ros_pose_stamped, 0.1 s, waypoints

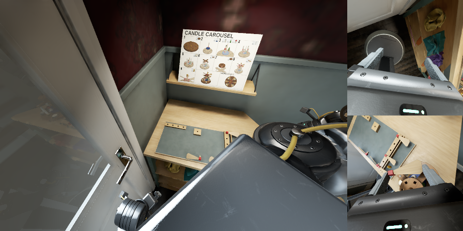R 63 -715 209, 52 19 -83, 0 -97 -22, 88. L 252 -18 60, 13 -22 -97, 7 -97 23, 110. Base. Head -38 47. Camera 113 -49 749, 54 -42 -73, -62 -79 0
right_pose: {position: {x: 0.0629, y: -0.7154, z: 0.2085}, orientation: {x: -0.957, y: 0.033, z: -0.268, w: 0.108}}
right_gripper: {position: 0.0884}
left_pose: {position: {x: 0.2524, y: -0.0184, z: 0.0598}, orientation: {x: 0.991, y: 0.044, z: 0.061, w: 0.114}}
left_gripper: {position: 0.1100}
base: {forward: 0.0000, left: 0.0000, turn_left: 0.000}
head: {pan: -0.664, tilt: 0.814}

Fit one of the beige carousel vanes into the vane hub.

right_pose: {position: {x: 0.0242, y: -0.7486, z: 0.2185}, orientation: {x: -0.938, y: -0.030, z: -0.339, w: 0.062}}
right_gripper: {position: 0.0858}
left_pose: {position: {x: 0.2533, y: -0.0187, z: 0.0588}, orientation: {x: 0.990, y: 0.041, z: 0.066, w: 0.116}}
base: {forward: -0.0001, left: -0.0001, turn_left: 0.000}
head: {pan: -0.660, tilt: 0.815}
